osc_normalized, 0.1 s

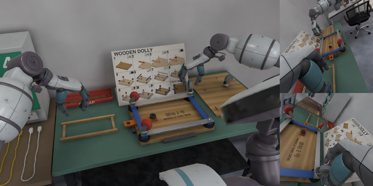R 837 -161 127, 0 0 -100, 37 93 0, 39, tips 19 30 153, 31 87 155, 6 91 155. L 658 432 214, 0 0 -100, -34 94 0, 42, tips 21 -27 153, 29 -90 155, 5 -89 155. Base. Camera -89 341 771, 80 -19 -57, -25 -97 -3

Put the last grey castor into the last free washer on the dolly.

[0.005, 0.001, 0.011, 0.000, 0.000, 0.000, 0.06, -0.001, -0.015, 0.000, -0.003, 0.015, 0.002, 0.000, 0.019, 0.000, 0.000, 0.000, 0.000, 0.000, 0.000, 0.000, 0.29, 0.000, 0.000, 0.000, 0.000, 0.000, 0.000, 0.000, 0.000, 0.000, 0.000, 0.000, 0.000]
